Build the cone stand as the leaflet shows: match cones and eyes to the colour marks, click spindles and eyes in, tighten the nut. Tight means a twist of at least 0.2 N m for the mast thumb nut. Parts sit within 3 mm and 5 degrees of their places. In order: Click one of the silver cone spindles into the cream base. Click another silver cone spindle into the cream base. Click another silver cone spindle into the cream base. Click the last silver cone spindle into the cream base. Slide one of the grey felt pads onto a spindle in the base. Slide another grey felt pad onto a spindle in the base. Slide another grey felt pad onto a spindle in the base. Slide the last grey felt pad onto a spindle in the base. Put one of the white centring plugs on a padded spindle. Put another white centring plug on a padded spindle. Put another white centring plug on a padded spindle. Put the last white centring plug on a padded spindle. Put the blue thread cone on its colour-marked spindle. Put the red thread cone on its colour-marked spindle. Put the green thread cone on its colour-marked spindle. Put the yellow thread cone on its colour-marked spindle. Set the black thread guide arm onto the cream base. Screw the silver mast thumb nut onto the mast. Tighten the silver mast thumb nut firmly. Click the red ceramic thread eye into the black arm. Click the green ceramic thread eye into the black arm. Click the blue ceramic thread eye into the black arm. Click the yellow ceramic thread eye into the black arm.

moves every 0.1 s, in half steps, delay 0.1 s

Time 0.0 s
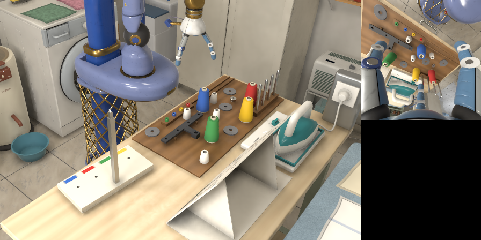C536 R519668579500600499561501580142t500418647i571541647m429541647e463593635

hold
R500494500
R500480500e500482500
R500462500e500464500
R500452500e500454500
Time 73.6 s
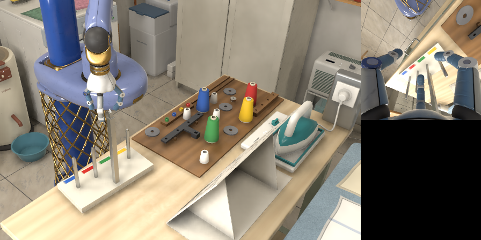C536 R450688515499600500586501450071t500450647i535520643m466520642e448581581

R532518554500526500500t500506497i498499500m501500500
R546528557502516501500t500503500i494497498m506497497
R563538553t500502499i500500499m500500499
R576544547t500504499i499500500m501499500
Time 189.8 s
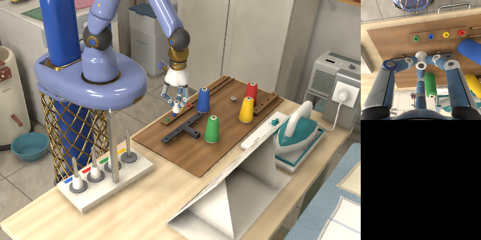C536 R506701548499600499597501526020t500483646i517510646m485509646e463584589

R441462416
R440462418
R439464420
R437464419
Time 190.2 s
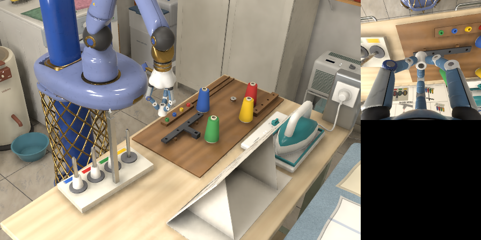C536 R493693531499600499597501526020t500483646i517510646m485509646e457583584

R439464420e495502481
R439464420e503506477
R442466419
R442466419
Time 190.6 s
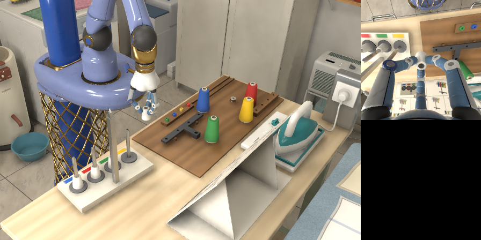C536 R482686516499600499597501526020t500483646i517509646m485509646e455583580

R442470423
R452492438
R466516456
R484518476
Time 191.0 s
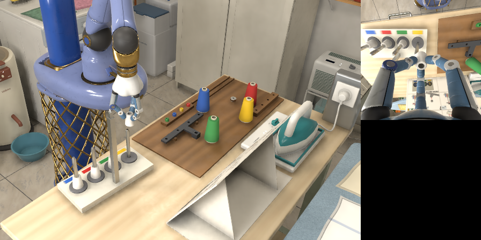C536 R469682500499600500597501526020t500483646i517509646m485509646e455586572

hold
hold
hold
R500508500
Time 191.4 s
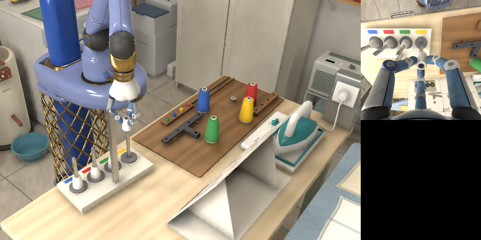C536 R468684498499600499597501526020t500483646i517509646m485509646e456587569

R500516500
R499526502
R499534502
R499550502
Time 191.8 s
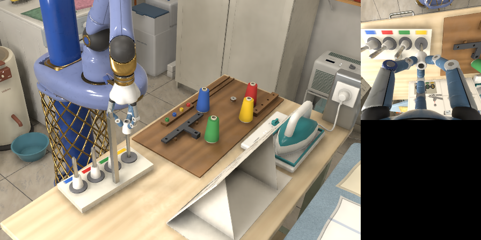C536 R468688498499600499597501526020t500483646i517509646m485509646e457587568

R500566500
R500578500
R500580500i489495495
R500570500
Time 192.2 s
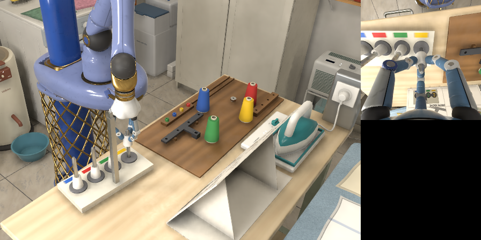C536 R468702498499600500597501526020t500483646i517509646m485509646e460591563

R500556500
R500542500e516518482
R501526503
R501512503
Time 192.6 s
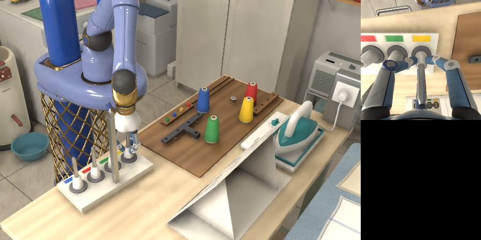C536 R468713498499600499597501526020t500483646i516510646m484509646e464596558

hold
R500502500
hold
Rt500506498i492496497m508496497
Rt500502499i497499499m503499499
Rt500499500i501500500m499500500
Rt500499500i501501500m499501500
Rt500498500i502501500m498501500
Rt500498500i502501500m498501500
